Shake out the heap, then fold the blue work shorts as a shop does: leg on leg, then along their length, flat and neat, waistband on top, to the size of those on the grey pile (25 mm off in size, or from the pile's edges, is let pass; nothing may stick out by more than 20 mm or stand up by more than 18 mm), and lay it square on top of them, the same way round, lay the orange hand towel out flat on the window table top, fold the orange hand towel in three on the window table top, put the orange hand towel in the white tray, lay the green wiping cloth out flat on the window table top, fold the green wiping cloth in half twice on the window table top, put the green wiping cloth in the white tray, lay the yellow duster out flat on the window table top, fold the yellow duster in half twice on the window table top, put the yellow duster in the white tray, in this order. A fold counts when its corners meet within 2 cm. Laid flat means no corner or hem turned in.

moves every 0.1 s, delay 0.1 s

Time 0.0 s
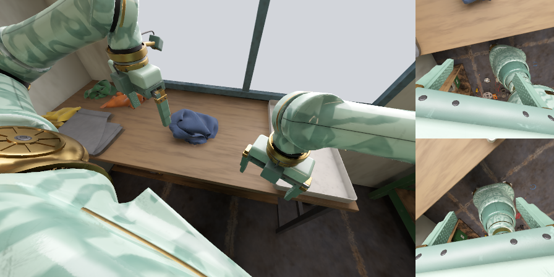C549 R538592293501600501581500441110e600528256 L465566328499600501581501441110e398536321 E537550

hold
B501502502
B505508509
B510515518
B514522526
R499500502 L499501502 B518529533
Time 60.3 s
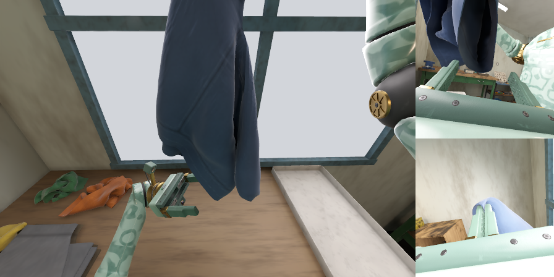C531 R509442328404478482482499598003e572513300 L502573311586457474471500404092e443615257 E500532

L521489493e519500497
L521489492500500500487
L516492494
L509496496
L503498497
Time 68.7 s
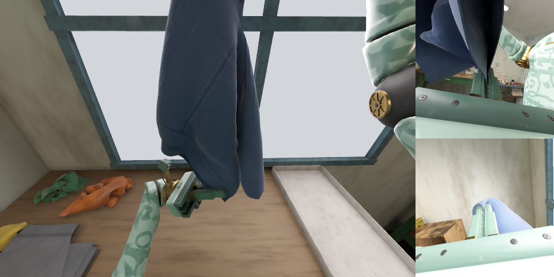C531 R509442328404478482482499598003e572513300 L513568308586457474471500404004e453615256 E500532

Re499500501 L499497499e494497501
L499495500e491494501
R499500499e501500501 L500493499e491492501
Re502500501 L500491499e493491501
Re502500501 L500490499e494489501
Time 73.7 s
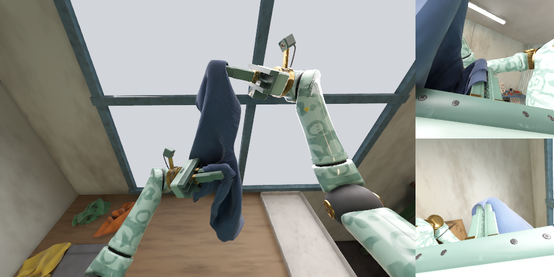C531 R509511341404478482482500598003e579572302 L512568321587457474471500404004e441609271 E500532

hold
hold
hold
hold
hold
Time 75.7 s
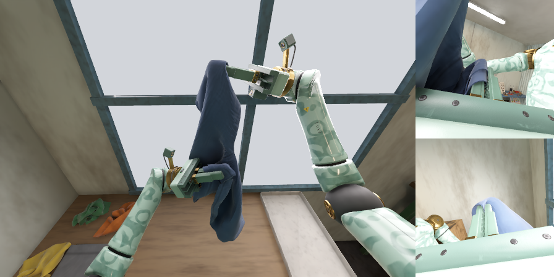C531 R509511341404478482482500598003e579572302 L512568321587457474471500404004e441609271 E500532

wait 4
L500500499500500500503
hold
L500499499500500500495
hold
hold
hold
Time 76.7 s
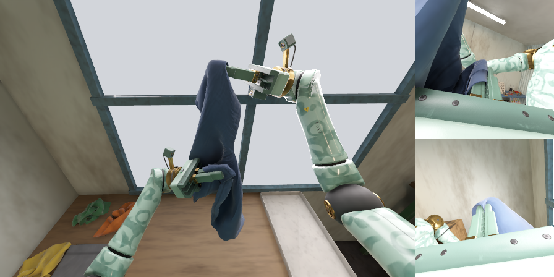C531 R509511341404478482482500598003e579572302 L512568321587457474471499404003e441609271 E500532

hold
hold
hold
hold
hold
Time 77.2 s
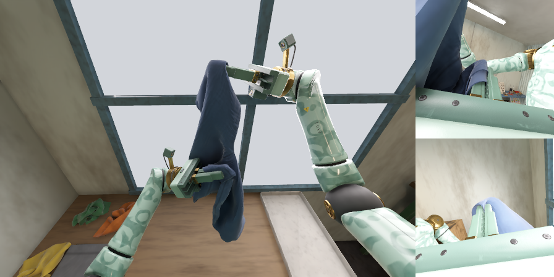C531 R509511341404478482482500598003e579572302 L512568321587457474471499404003e441609271 E500532

hold
hold
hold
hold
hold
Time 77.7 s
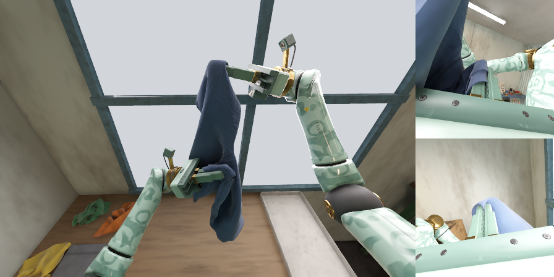C531 R509511341404478482482500598003e579572302 L512568321587457474471499404003e441609271 E500532

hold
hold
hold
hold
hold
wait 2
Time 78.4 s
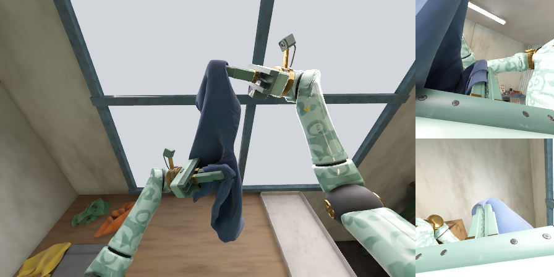C531 R509511341404478482482500598003e579572302 L512568321587457474471500404003e441609271 E500532

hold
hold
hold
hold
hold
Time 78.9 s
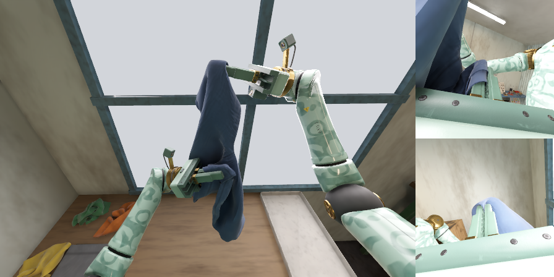C531 R509511341404478482482500598003e579572302 L512568321587457474471499404003e441609271 E500532

R502503499500500499500 L497499500501499503500
R505508498501500498500 L495499500501499507500
R508513498501501496500 L492497500502498512500
R511516498501501494500 L490497501503498516500
R512518498500501494500 L488496502503498517500
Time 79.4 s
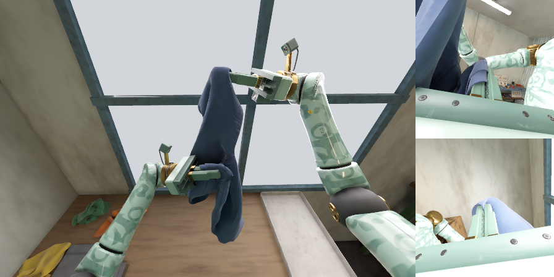C531 R511516341403482483483499599003e582573301 L510567322592470475473498404003e436608272 E500532

R512519498500501494500 L487496503502498517500
R513519498501501494500 L487496503502498517500
R513519499501500494500 L487495503503498517500
R512520499501500494500 L486495502503497517500
R512520498501501494500 L485496502503497517500
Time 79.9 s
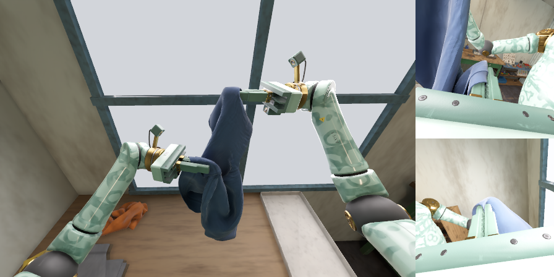C531 R518526341401494485485500599003e589575297 L503566323598501478478494403003e421600279 E500532

R512519498500501494500 L485497502503498517500
R512518498500501494500 L487497502502498517500
R512518498501501494500 L487496502502498517500
R511518498501501494500 L486495502503498517500
R512518499501501493500 L484495502503498517500
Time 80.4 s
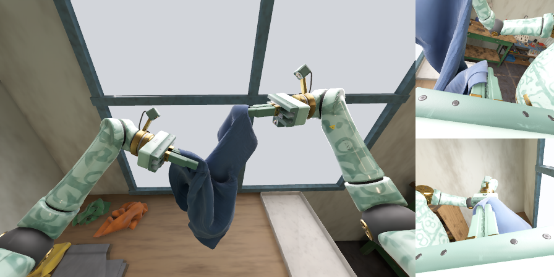C531 R525537340401505487487500599003e596577293 L495564325593533483485492401003e409587285 E500532

R513518499501501493500 L484495501503498517500
R513518499500501494500 L484495502503498518500
R512518499500501494500 L484495503502498518500
R511519499501501494500 L484495503502497517500
R511519499501501494500 L484495503503497517500
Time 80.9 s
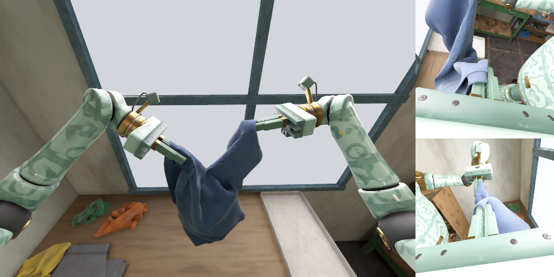C531 R531547340402517490490500599003e602578290 L487562326578561489491492401003e401570290 E500532

R512518498500501494500 L484494502503498517500
R513519497500501494500 L483493502503498517500
R513519497501501494500 L483493503503498518500
R513519498501501494500 L483493503502498518500
R513519498501501494500 L483493503502497517500
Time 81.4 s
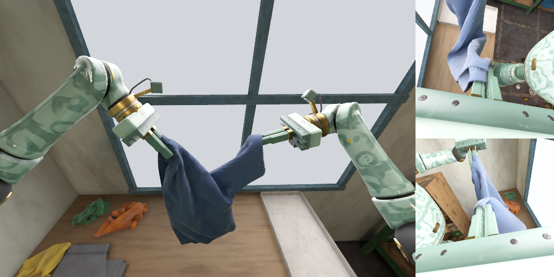C531 R538557340404527492492500600003e607579285 L478559328555583495498495400003e399553294 E500532

R513519498501502494500 L482493503503497517500
R513519499501501493500 L481493502503498517500
R514519500501501494515 L482492502503498517500
R512517500500501495508 L484493502502498515500
R509514499500501495536 L488494502502498512500
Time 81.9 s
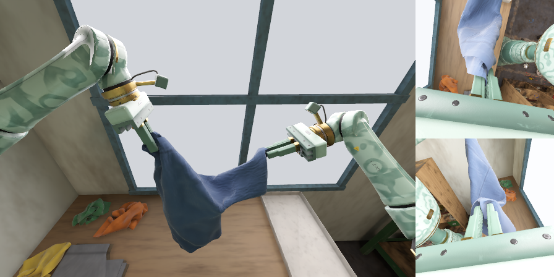C531 R545568340407538495494499600018e612579281 L468556330527596501503500400003e399537295 E500532

R505508498 L493496501501499507500
R503503498500500499540 L497498500501500503500
R505502498500500499532
R510503498500500497528
R523508499500500495500
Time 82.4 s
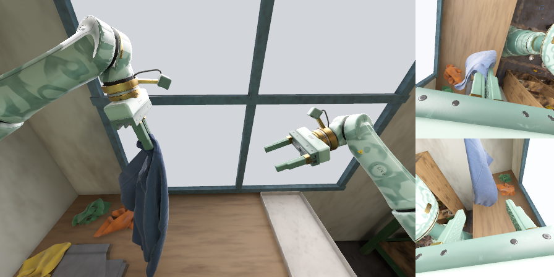C531 R549572339409542495495499600080e614579279 L465555330518598502504502400003e400531295 E500532

R537513501501500493503
R545515502501500491500
R547515501500500490503
R547516500500500490500
R544516498500500490500
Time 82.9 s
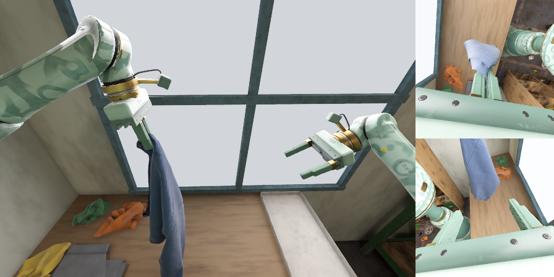C531 R570579340416555496495499600086e620574275 L465555330518598502504502400003e400531295 E500532

R536511499500500492500
R525506501500500494500
R513503502
R504501501500500499505
hold
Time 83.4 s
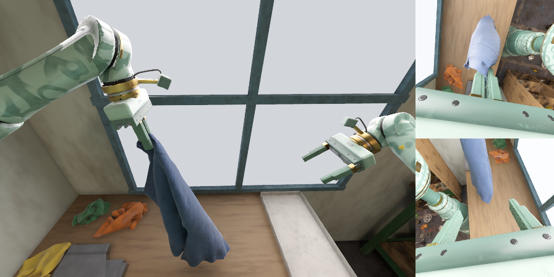C531 R584583341422563496495500600089e624569273 L465555330518598502504502400003e400531295 E500532

R499499499500500499497
hold
hold
hold
hold
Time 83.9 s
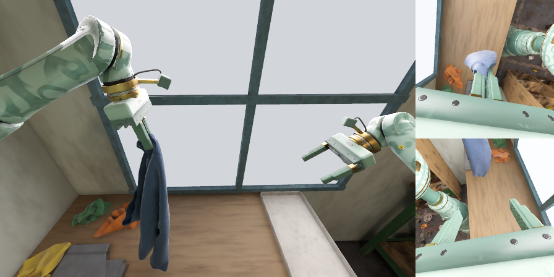C531 R584583341423563496495500600088e624568274 L465555330518598502504502400003e400531295 E500532

hold
hold
hold
hold
hold
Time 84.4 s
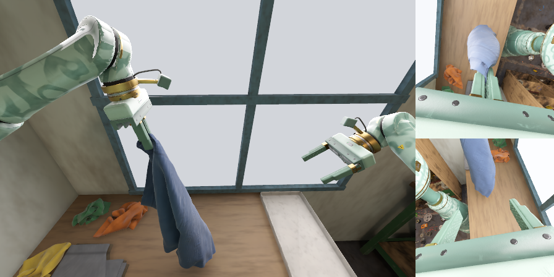C531 R584583341423563496495500600088e624568274 L465555330518598502504502400003e400531295 E500532

hold
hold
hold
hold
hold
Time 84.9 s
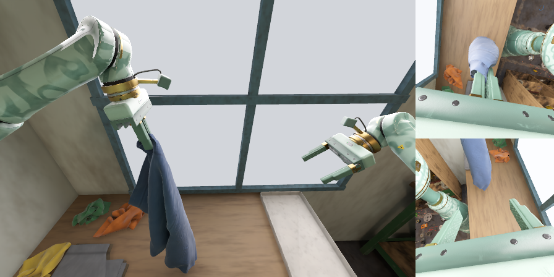C531 R584583341423563496495500600088e624568274 L465555330518598502504502400003e400531295 E500532

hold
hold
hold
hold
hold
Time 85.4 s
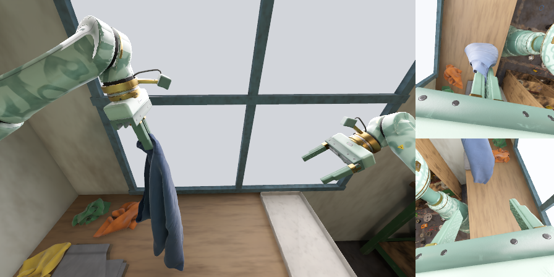C531 R584583341423563496495500600088e624568274 L465555330518598502504502400003e400531295 E500532

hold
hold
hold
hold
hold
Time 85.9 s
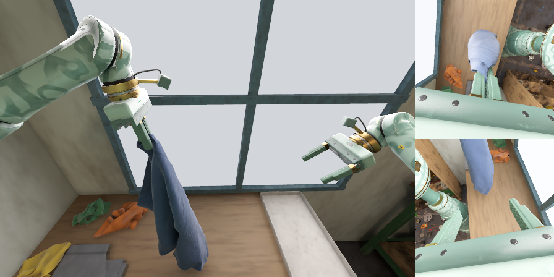C531 R584583341423563496495500600088e624568274 L465555330518598502504502400003e400531295 E500532

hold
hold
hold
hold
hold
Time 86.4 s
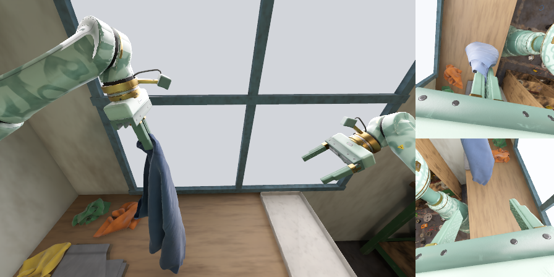C531 R584583341423563496495500600088e624568274 L465555330518598502504502400003e400531295 E500532

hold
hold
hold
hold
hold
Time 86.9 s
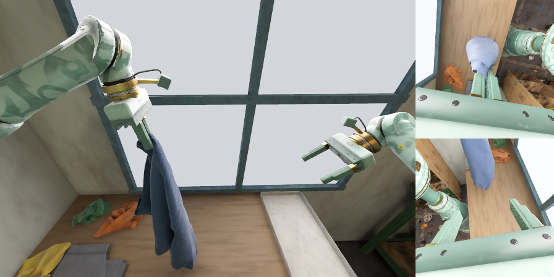C531 R584583341423563496495500600088e624568274 L465555330518598502504502400003e400531295 E500532

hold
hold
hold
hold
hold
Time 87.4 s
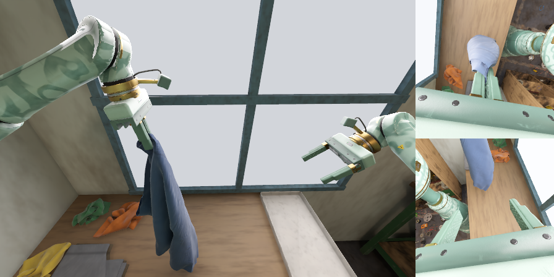C531 R584583341423563496495500600088e624568274 L465555330518598502504502400003e400531295 E500532

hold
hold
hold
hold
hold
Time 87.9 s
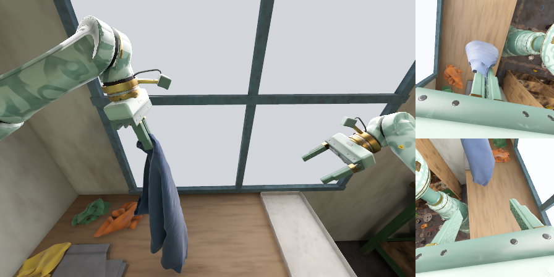C531 R584583341423563496495500600088e624568274 L465555330518598502504502400003e400531295 E500532

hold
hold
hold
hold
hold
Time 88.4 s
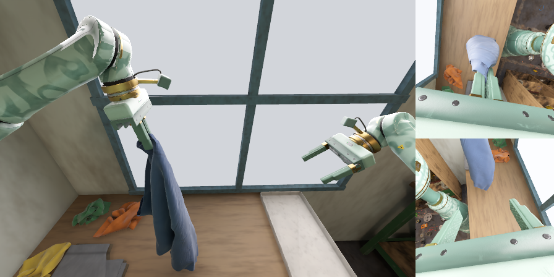C531 R584583341423563496495500600088e624568274 L465555330518598502504502400003e400531295 E500532

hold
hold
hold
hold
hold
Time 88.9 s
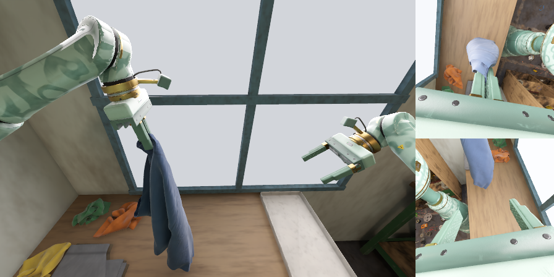C531 R584583341423563496495500600088e624568274 L465555330518598502504502400003e400531295 E500532

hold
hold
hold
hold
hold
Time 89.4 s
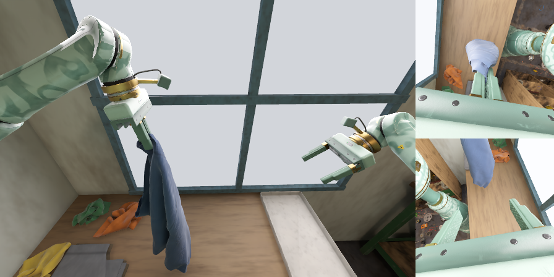C531 R584583341423563496495500600088e624568274 L465555330518598502504502400003e400531295 E500532

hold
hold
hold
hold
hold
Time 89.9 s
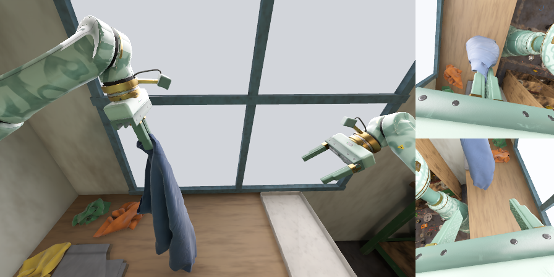C531 R584583341423563496495500600088e624568274 L465555330518598502504502400003e400531295 E500532

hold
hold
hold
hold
R498501499 L500498500500503500500
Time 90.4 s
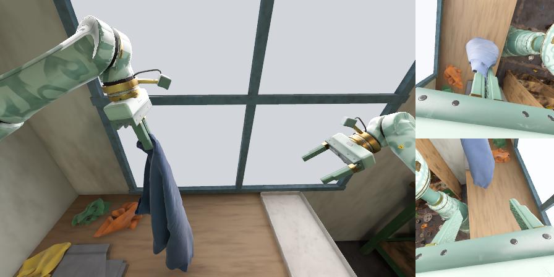C531 R584583341423563496495500600088e624568274 L465555330518598502504502400003e400531295 E500532

R496504499500500501500 L499498500500506500500
R494507499e495509499 L499498500501510501500
R492509499501500501500 L499498500502513501500
R492511499501500502500 L500498500502515501500
R492513499 L501498499501515501500
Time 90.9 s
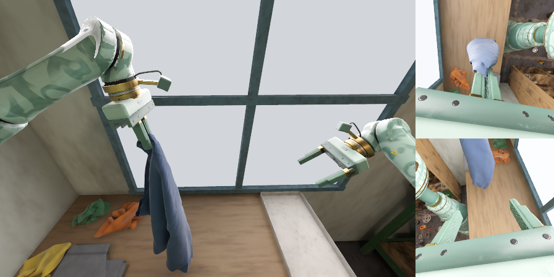C531 R581587341422562496495499600088e622572273 L465555331517599501487503401003e401532295 E500532

R492513500500500501500 L500497499501515501500e502494500
R491512500500500501504 L500497499502515501500
R491511499500500502500 L499498499502515500500e500495499
R493512498500500501497 L499498499501515500500
R493513499500500501500 L500497500501514501500e501492499
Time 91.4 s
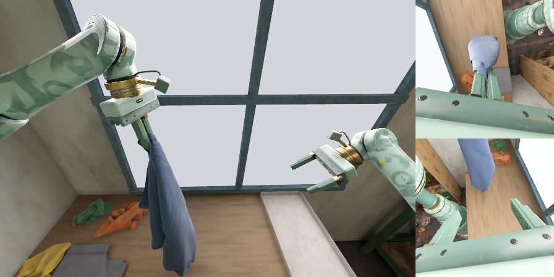C531 R577594340420560496495499600092e620577272 L465554331515599499460505408003e402530296 E500532

R492514500500500501500 L501497500502514501500
R492513500500500502500 L500498500502515501500e501495500
R491512499 L499498500501515501500
R491512499500500501500 L499497500501515501500e501493499
R492513499500500501504 L500498499501515500500
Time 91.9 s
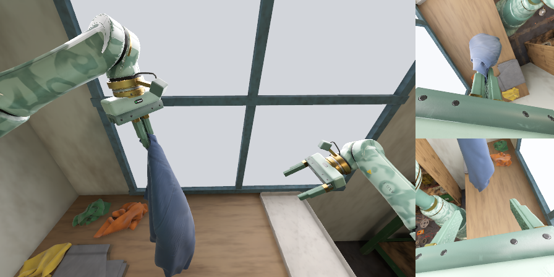C531 R572602340419558496494499600089e617582272 L465554331513599497437506423003e403528296 E500532

R493513498 L500498500502515500500e502496500
R493513498500500501500 L500498501502515501500
R492513499500500502500 L500497500501514501500e503495500
R492512500 L500497500501514501500
R491512500500501501500 L499497500501515501500e501493499
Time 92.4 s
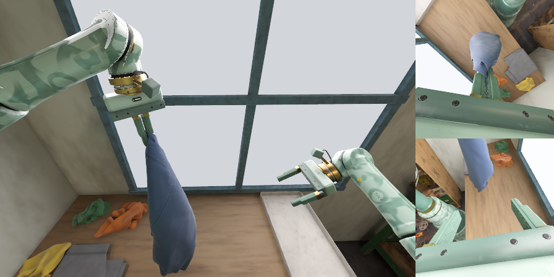C531 R568608340417556496494499600093e615587271 L465553332510599496418506443003e404525296 E500532

R491513500500501501500 L499498499502515501500e500492498
R492513499500500501503 L499498499502515500500
R492513498500500501500 L499498500501515500500e501498500
R493513499500500501497 L499497501501515501500
R492514500500500502500 L500498501501514501500e502495500
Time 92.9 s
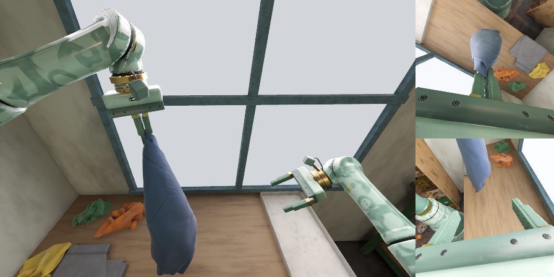C531 R564616340416554496495499600096e611591270 L464553332508600496405506469003e405524296 E500532

R492514499 L500498500501514501500
R492513499500500501500 L500497500502515501500
R492513498500500501500 L500498500502515501500e501496499
R492512499500500501500 L499498500501515501500
R493512499500500501500 L499497500501515501500e501496499
